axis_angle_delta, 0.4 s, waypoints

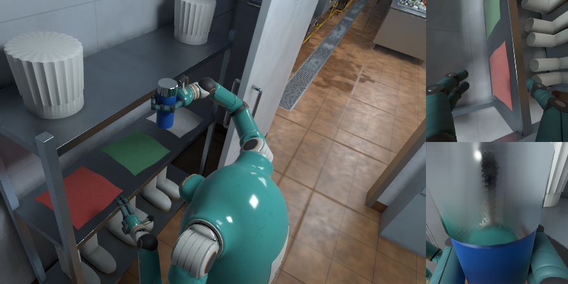R 377 -57 1333, 33 94 -6, 94 -33 1, 0, tips 0 -11 142, 12 5 142, -12 4 143. L 399 90 871, 85 -40 -34, -31 15 -94, 100, tips 0 59 145, 12 -57 147, -12 -57 147. Camera -134 662 1950, 27 -72 -64, -86 -48 18

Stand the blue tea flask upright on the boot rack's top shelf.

right position: 5.9 -13.0 8.0; rotation: -0.02 0.02 -1.00 2.6; thumb: 0.0 1.6 -0.7; index: 0.0 -0.4 -0.1; middle: 0.0 -0.8 -0.3
left position: 0.0 0.0 0.0; gripper: 10.0; thumb: 0.0 0.0 0.1; index: 0.0 0.0 0.0; middle: 0.0 0.0 0.0
